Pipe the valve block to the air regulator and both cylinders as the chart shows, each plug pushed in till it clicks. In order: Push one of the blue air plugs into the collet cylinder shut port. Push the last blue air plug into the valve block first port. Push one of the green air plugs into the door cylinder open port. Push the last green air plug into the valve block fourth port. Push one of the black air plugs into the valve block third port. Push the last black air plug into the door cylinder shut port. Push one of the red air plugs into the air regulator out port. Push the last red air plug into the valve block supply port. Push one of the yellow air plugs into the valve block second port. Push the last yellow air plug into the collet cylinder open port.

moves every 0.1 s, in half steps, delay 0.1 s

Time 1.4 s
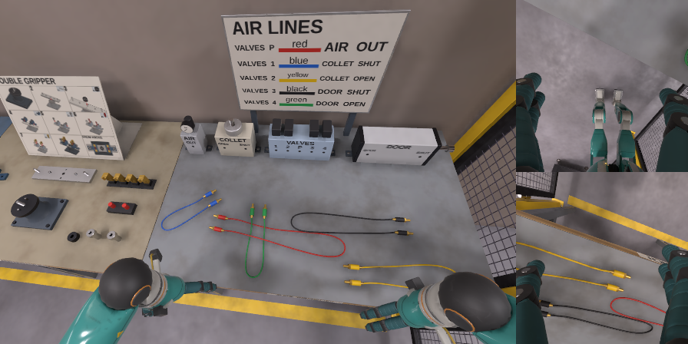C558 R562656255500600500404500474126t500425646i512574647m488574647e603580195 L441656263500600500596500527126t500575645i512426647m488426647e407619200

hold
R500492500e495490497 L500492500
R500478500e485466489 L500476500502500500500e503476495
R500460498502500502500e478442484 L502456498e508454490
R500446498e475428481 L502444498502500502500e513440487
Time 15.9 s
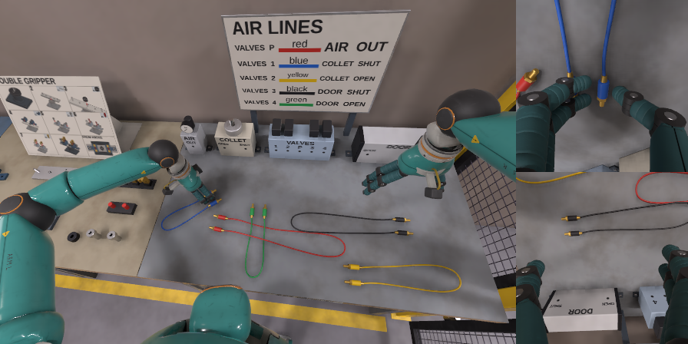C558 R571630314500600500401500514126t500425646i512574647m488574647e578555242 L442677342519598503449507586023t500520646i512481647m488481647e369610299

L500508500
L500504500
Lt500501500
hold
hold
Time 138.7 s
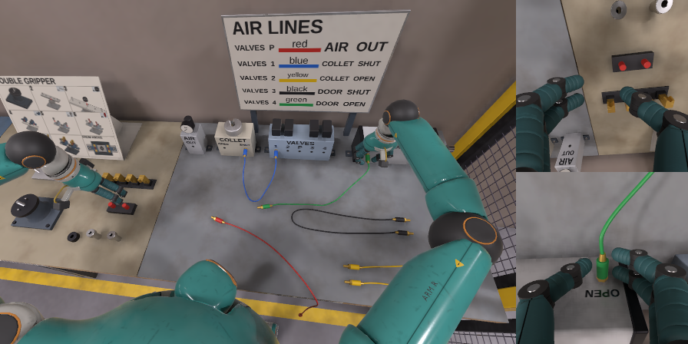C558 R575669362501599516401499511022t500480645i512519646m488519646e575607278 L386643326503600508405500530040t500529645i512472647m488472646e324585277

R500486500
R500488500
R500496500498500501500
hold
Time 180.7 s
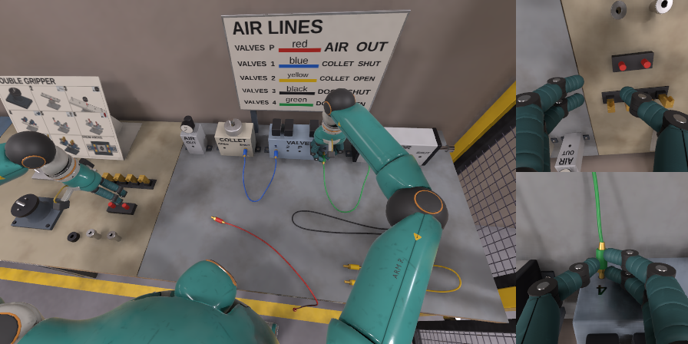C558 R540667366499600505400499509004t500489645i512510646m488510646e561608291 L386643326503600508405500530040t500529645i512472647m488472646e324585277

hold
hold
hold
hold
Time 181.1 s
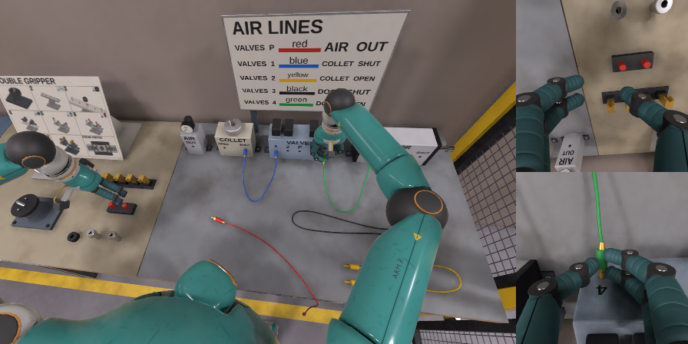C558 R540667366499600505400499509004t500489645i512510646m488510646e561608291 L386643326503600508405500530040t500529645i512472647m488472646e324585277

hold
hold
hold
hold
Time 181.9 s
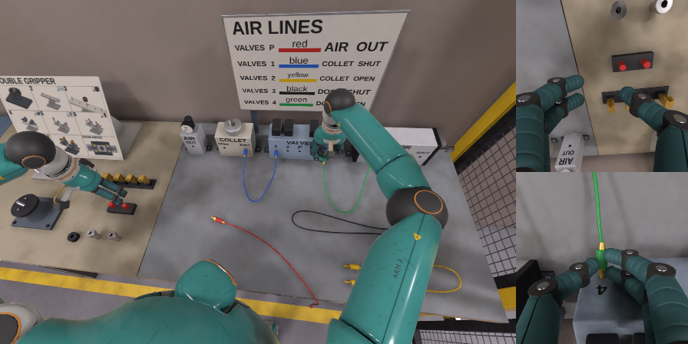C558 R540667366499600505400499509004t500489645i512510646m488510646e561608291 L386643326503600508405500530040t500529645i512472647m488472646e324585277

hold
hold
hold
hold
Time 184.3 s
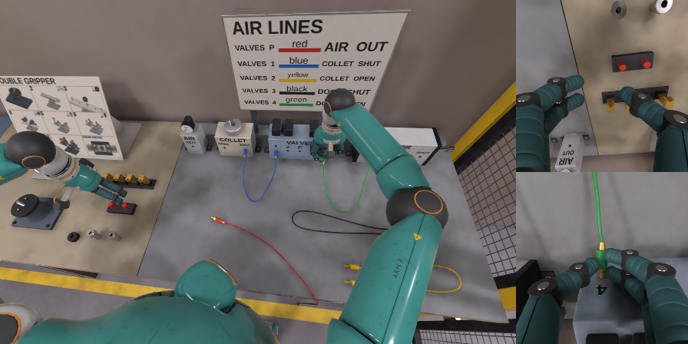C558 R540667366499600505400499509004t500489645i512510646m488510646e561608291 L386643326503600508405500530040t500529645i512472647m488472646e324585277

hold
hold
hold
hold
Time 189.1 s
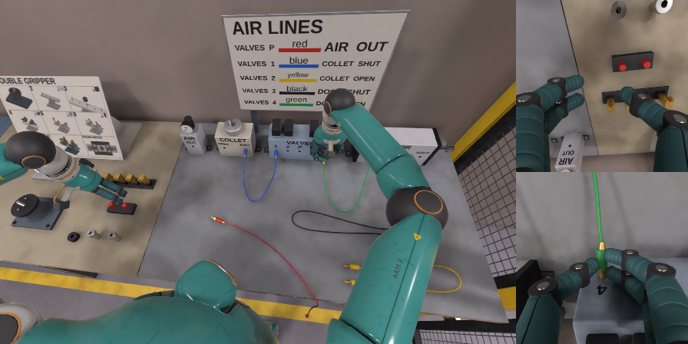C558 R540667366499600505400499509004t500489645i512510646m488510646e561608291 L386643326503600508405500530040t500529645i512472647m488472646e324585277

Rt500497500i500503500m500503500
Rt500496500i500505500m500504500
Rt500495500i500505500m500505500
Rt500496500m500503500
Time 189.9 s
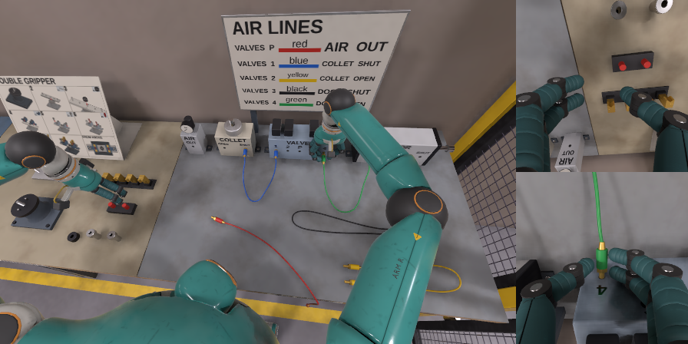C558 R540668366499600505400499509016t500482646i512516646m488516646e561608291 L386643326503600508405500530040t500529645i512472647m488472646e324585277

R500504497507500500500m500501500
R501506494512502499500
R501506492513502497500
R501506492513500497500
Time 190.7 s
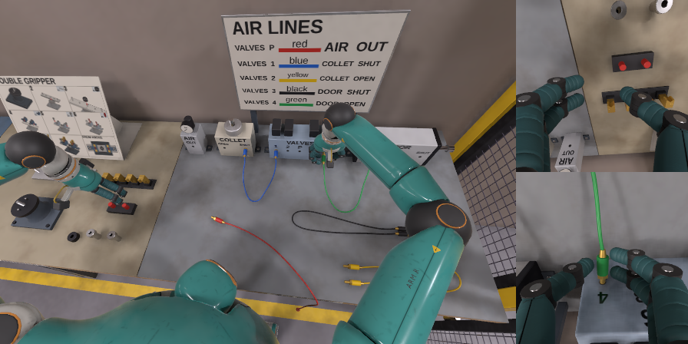C558 R540670364501598519401499510017t500482646i512517647m488517646e569610284 L386643326503600508405500530040t500529645i512472647m488472646e324585277

hold
Rt500505500i500495500m500496500
hold
Rt500505500i500495500
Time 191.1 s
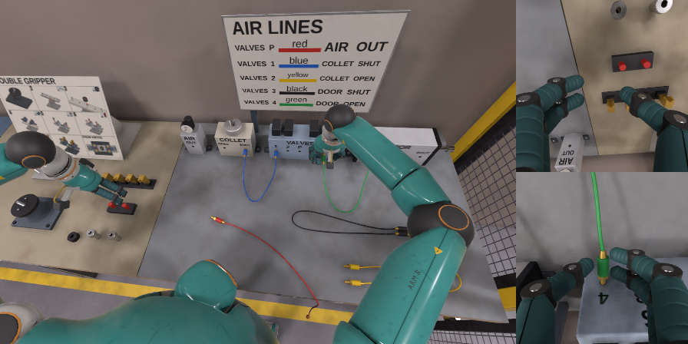C558 R541670364501598519401499511016t500483646i512516647m488516646e569610284 L386643326503600508405500530040t500529645i512472647m488472646e324585277

Rt500505500m500496500
R500502500t500508497i500494498m500495499
Rt500517492i500486494m500488495
Rt500525486i500479490m500481491
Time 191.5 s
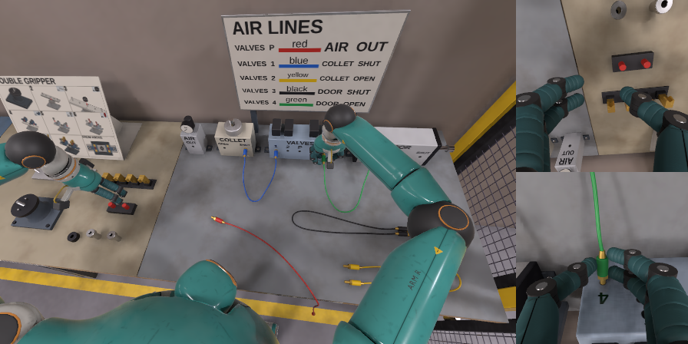C558 R540670364501598519401499511009t500487646i512513647m488513647e569610284 L386643326503600508405500530040t500529645i512472647m488472646e324585277

Rt500524486i500479490m500480491
Rt500525486i500478490m500480491
Rt500524487
hold
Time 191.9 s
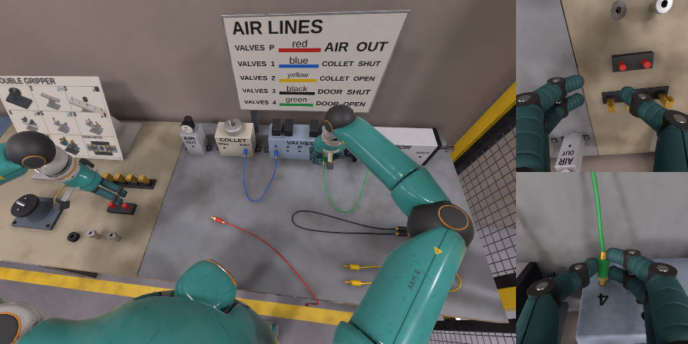C558 R540670364501598519401499510006t500489645i512512647m488513646e569610284 L386643326503600508405500530040t500529645i512472647m488472646e324585277

Rt500524486i500479490
hold
hold
hold
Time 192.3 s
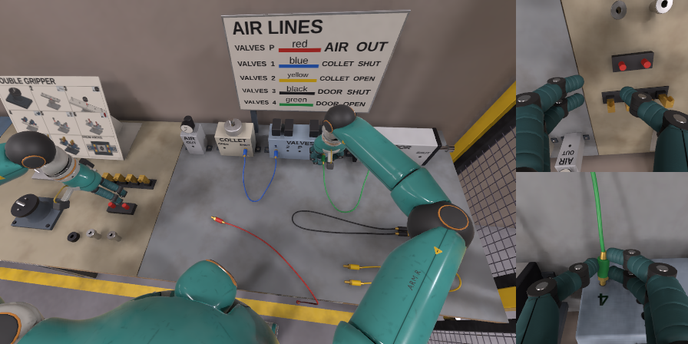C558 R540670364501598519401499510006t500489645i512512646m488513646e569610284 L386643326503600508405500530040t500529645i512472647m488472646e324585277

hold
hold
hold
hold
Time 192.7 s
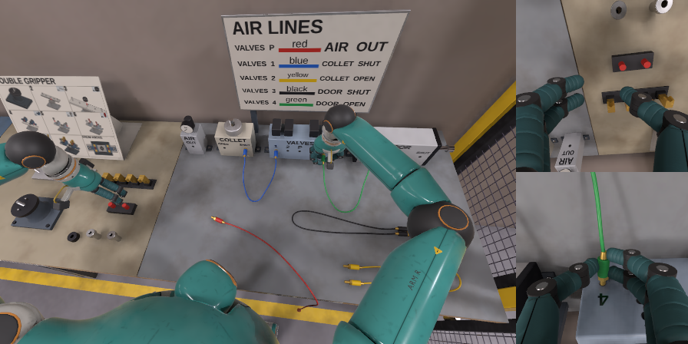C558 R540670364501598519401499510006t500489645i512512646m488513646e569610284 L386643326503600508405500530040t500529645i512472647m488472646e324585277

hold
hold
hold
hold
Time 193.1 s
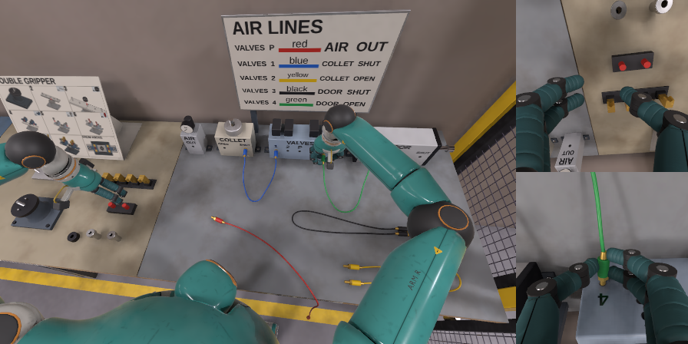C558 R540670364501598519401499510006t500489645i512512646m488513646e569610284 L386643326503600508405500530040t500529645i512472647m488472646e324585277

hold
hold
hold
hold
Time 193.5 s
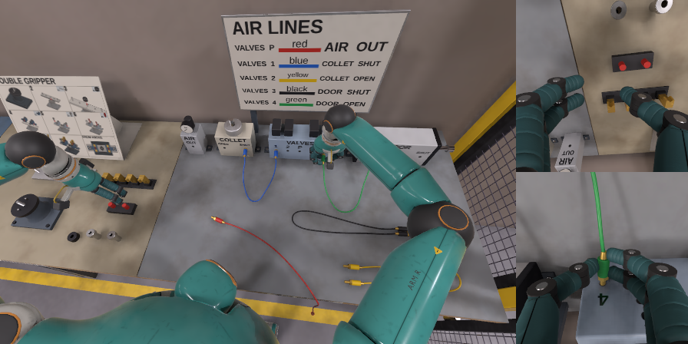C558 R540670364501598519401499510006t500489645i512512646m488513646e569610284 L386643326503600508405500530040t500529645i512472647m488472646e324585277

hold
hold
hold
hold
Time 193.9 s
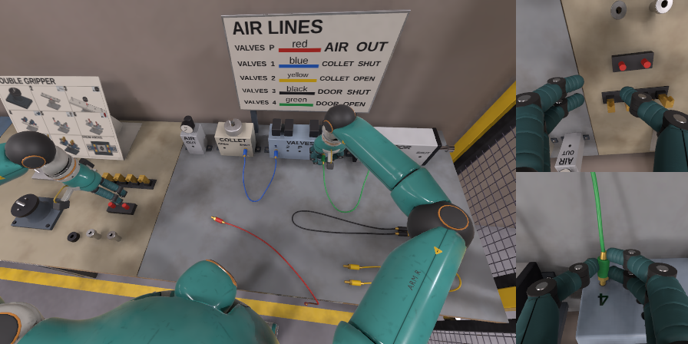C558 R540670364501598519401499510006t500489645i512512646m488513646e569610284 L386643326503600508405500530040t500529645i512472647m488472646e324585277

hold
hold
hold
hold
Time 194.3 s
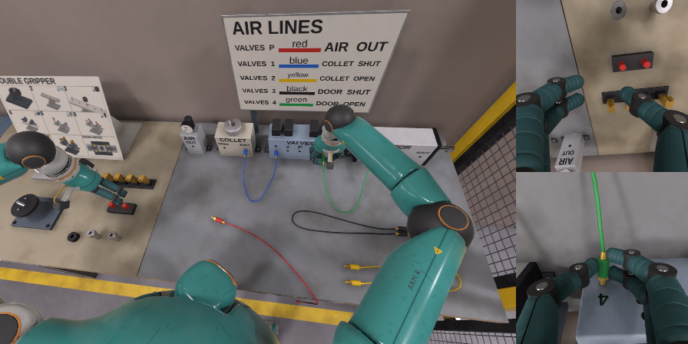C558 R540670364501598519401499510006t500489645i512512646m488513646e569610284 L386643326503600508405500530040t500529645i512472647m488472646e324585277

hold
hold
hold
hold
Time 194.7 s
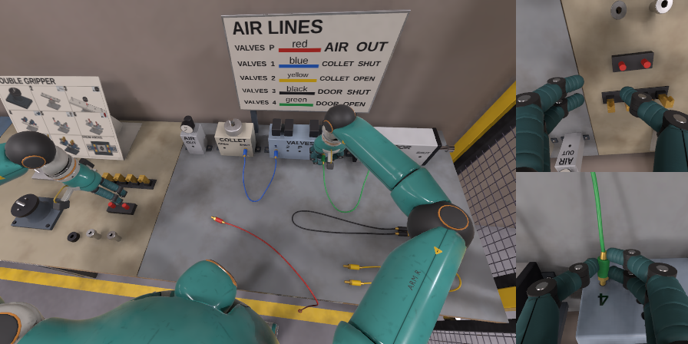C558 R540670364501598519401499510006t500489645i512512646m488513646e569610284 L386643326503600508405500530040t500529645i512472647m488472646e324585277

hold
hold
hold
hold
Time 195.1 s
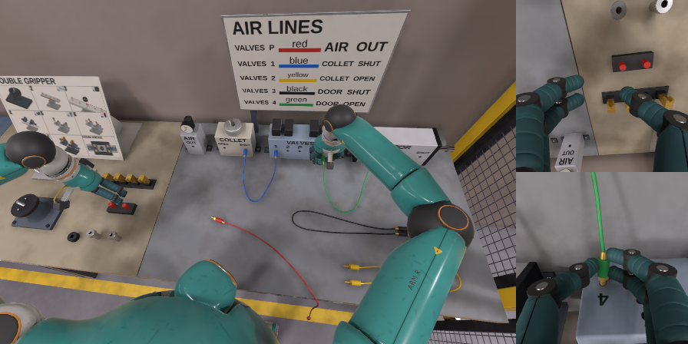C558 R540670364501598519401499510006t500489645i512512646m488513646e569610284 L386643326503600508405500530040t500529645i512472647m488472646e324585277

hold
hold
hold
hold
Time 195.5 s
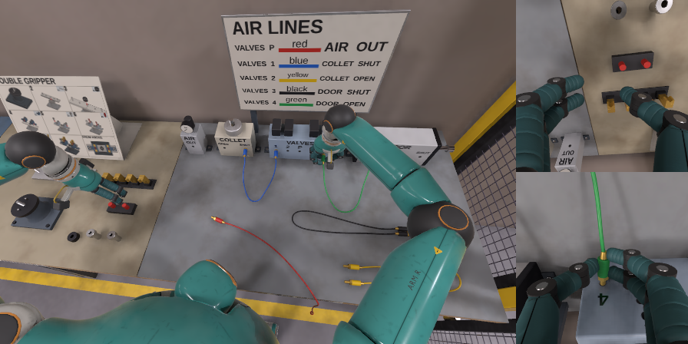C558 R540670364501598519401499510006t500489645i512512646m488513646e569610284 L386643326503600508405500530040t500529645i512472647m488472646e324585277

hold
hold
hold
hold
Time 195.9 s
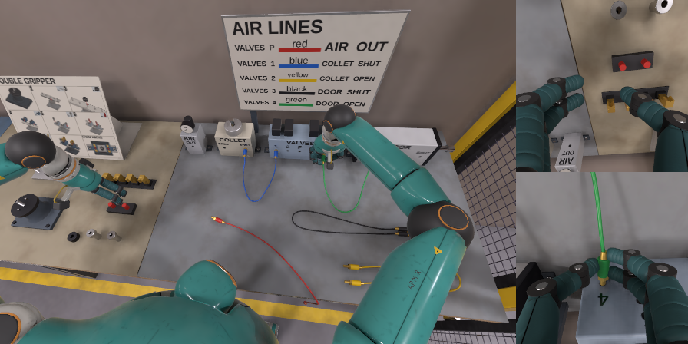C558 R540670364501598519401499510006t500489645i512512646m488513646e569610284 L386643326503600508405500530040t500529645i512472647m488472646e324585277

hold
hold
hold
hold
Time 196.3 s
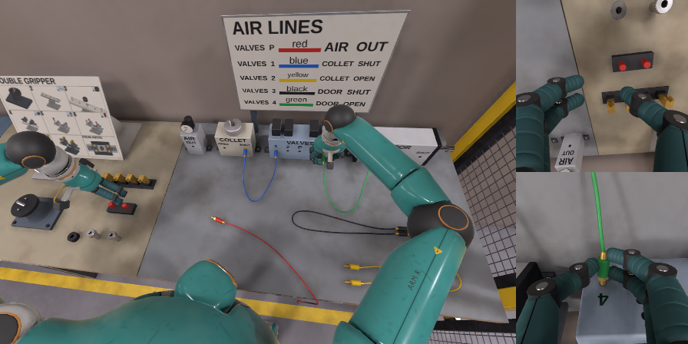C558 R540670364501598519401499510006t500489645i512512646m488513646e569610284 L386643326503600508405500530040t500529645i512472647m488472646e324585277

hold
hold
hold
hold
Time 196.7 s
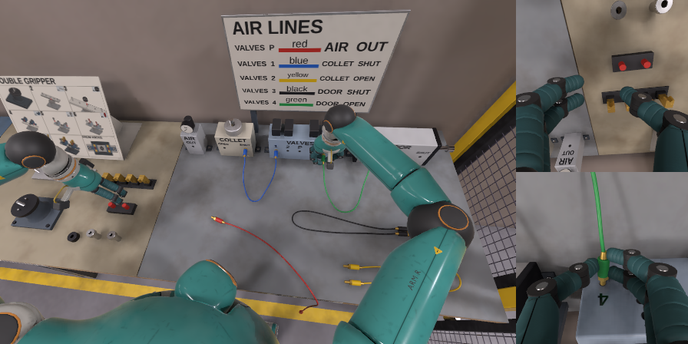C558 R540670364501598519401499510006t500489645i512512646m488513646e569610284 L386643326503600508405500530040t500529645i512472647m488472646e324585277

hold
hold
hold
hold
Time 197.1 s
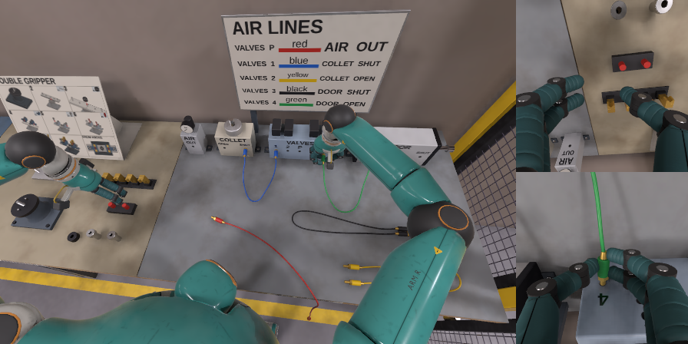C558 R540670364501598519401499510006t500489645i512512646m488513646e569610284 L386643326503600508405500530040t500529645i512472647m488472646e324585277

hold
hold
hold
hold
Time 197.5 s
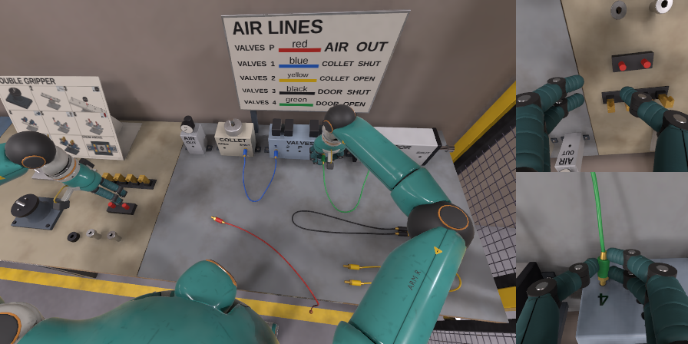C558 R540670364501598519401499510006t500489645i512512646m488513646e569610284 L386643326503600508405500530040t500529645i512472647m488472646e324585277

hold
hold
hold
hold
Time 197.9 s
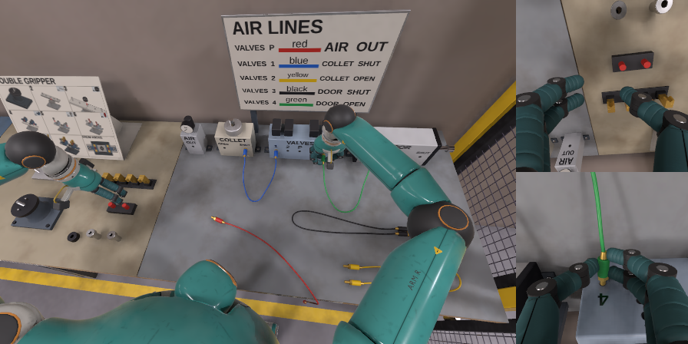C558 R540670364501598519401499510006t500489645i512512646m488513646e569610284 L386643326503600508405500530040t500529645i512472647m488472646e324585277

hold
hold
hold
hold
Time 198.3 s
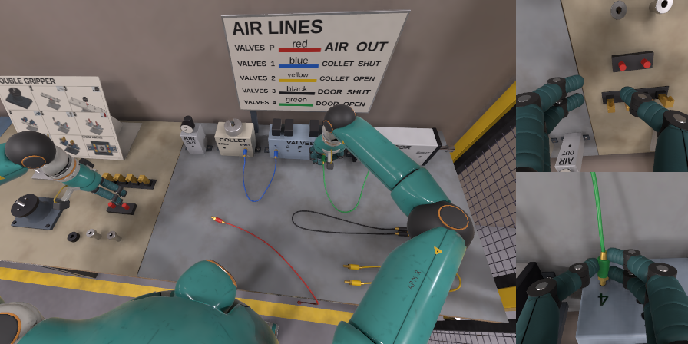C558 R540670364501598519401499510006t500489645i512512646m488513646e569610284 L386643326503600508405500530040t500529645i512472647m488472646e324585277

hold
hold
hold
R501498502497498500500
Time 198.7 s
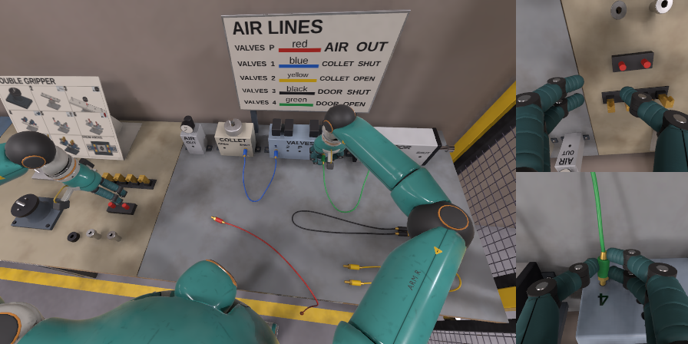C558 R540670364501598519401499510006t500489645i512512646m488513646e569610284 L386643326503600508405500530040t500529645i512472647m488472646e324585277

R501496502493496500500
R501496502491496502500
R501498504491498502500
hold
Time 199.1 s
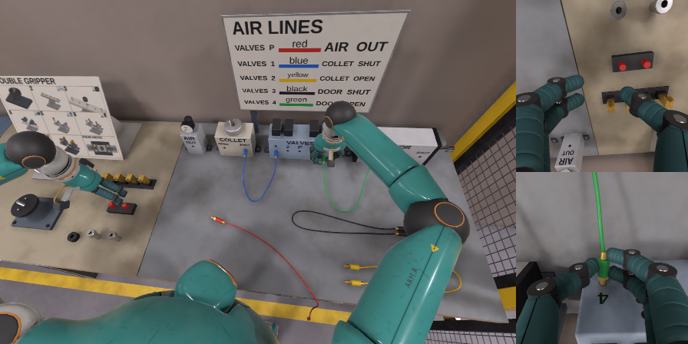C558 R541669364500599514400499508006t500489645i512512646m488513646e566609287 L386643326503600508405500530040t500529645i512472647m488472646e324585277

R500500507
R502500509
R501498512
R501498512
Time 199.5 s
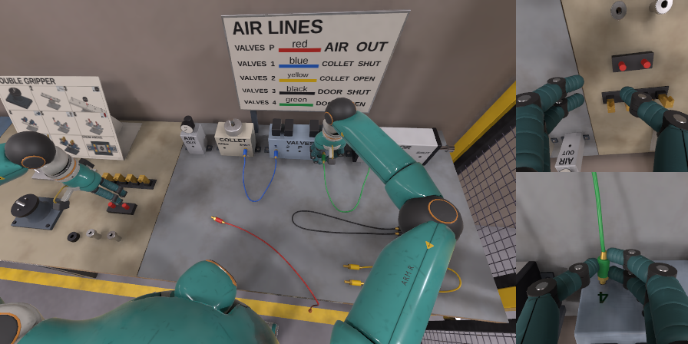C558 R541669365500599512400499508006t500489645i512512647m488513646e565609288 L386643326503600508405500530040t500529645i512472647m488472646e324585277

R501500512
R503500513
R502500516
R502498516
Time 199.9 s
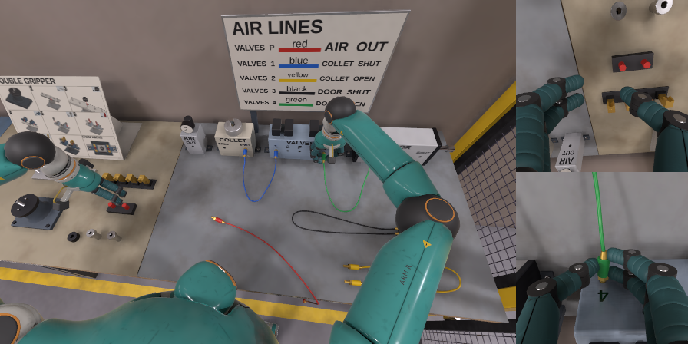C558 R541669365500599512400499508006t500489645i512512647m488513646e564609288 L386643326503600508405500530040t500529645i512472647m488472646e324585277

R502498516
R502500516
hold
hold
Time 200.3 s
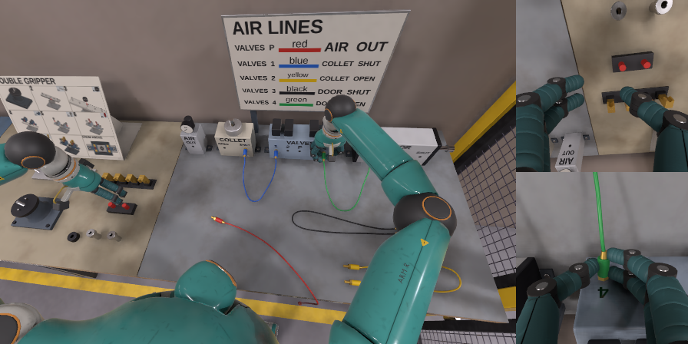C558 R541669366500599512400499508006t500489644i512512647m488513646e564609289 L386643326503600508405500530040t500529645i512472647m488472646e324585277

hold
hold
hold
hold
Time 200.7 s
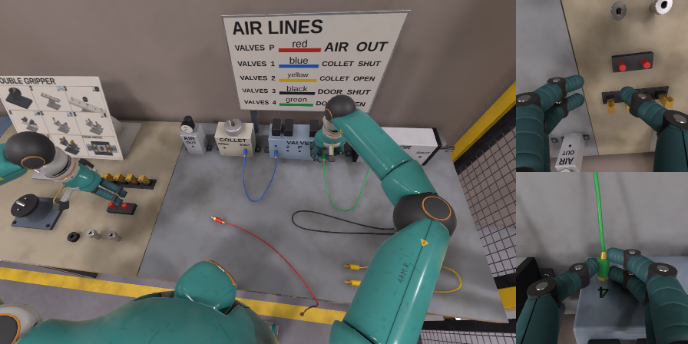C558 R541669366500599512400499508006t500489644i512512647m488513646e564609289 L386643326503600508405500530040t500529645i512472647m488472646e324585277

hold
hold
hold
hold
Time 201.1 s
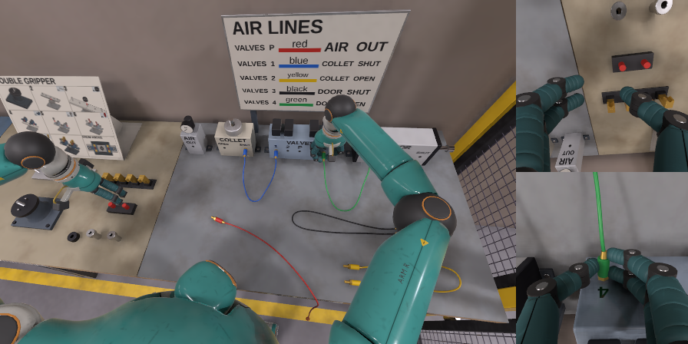C558 R541669366500599512400499508006t500489644i512512647m488513646e564609289 L386643326503600508405500530040t500529645i512472647m488472646e324585277

hold
hold
hold
hold
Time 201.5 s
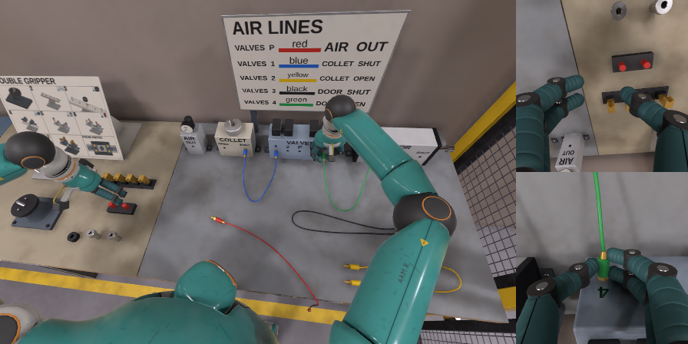C558 R541669366500599512400499508006t500489644i512512647m488513646e564609289 L386643326503600508405500530040t500529645i512472647m488472646e324585277

hold
hold
hold
hold
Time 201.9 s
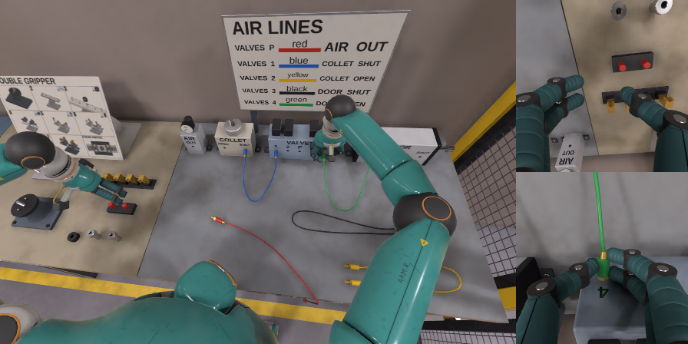C558 R541669366500599512400499508006t500489644i512512647m488513646e564609289 L386643326503600508405500530040t500529645i512472647m488472646e324585277

hold
R500500507
R500500503
R499500498
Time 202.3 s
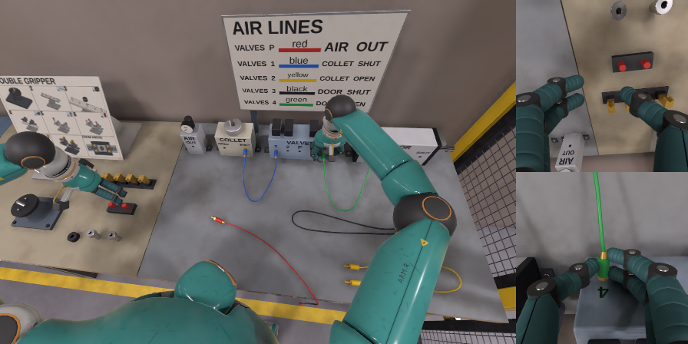C558 R541669366500599512400499508006t500489644i512512647m488513646e564609289 L386643326503600508405500530040t500529645i512472647m488472646e324585277

R499500496
R499500496
hold
hold
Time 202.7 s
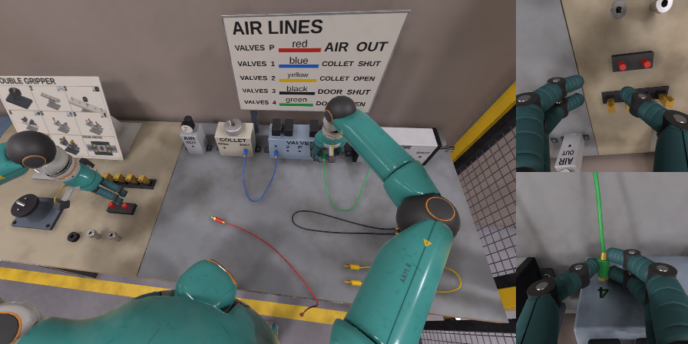C558 R541669366500599513400499508006t500489644i512512646m488513646e565609288 L386643326503600508405500530040t500529645i512472647m488472646e324585277

hold
hold
hold
hold
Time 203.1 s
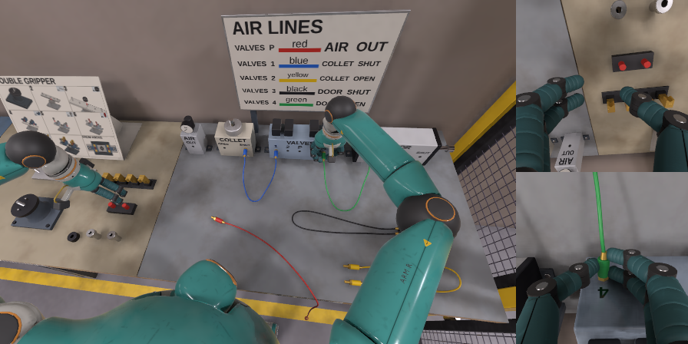C558 R541669366500599513400499508006t500489644i512512646m488513646e565609288 L386643326503600508405500530040t500529645i512472647m488472646e324585277

hold
hold
hold
hold
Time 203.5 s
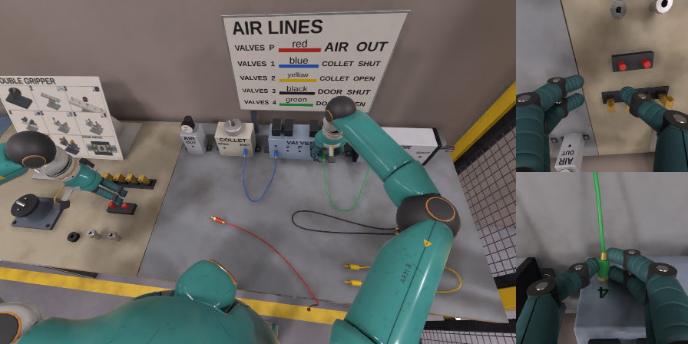C558 R541669366500599513400499508006t500489644i512512646m488513646e565609288 L386643326503600508405500530040t500529645i512472647m488472646e324585277

hold
hold
hold
hold
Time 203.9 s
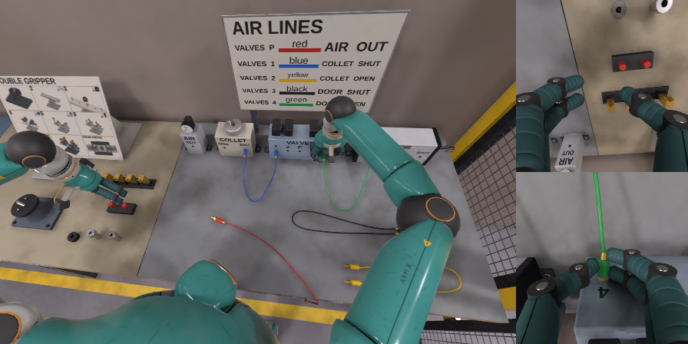C558 R541669366500599513400499508006t500489644i512512646m488513646e565609288 L386643326503600508405500530040t500529645i512472647m488472646e324585277

hold
hold
hold
hold
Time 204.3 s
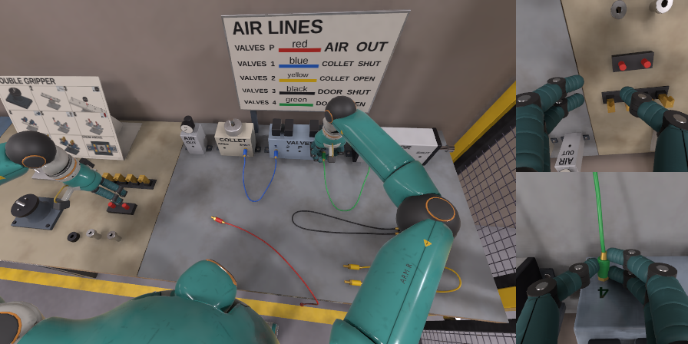C558 R541669366500599513400499508006t500489644i512512646m488513646e565609288 L386643326503600508405500530040t500529645i512472647m488472646e324585277

hold
hold
hold
hold
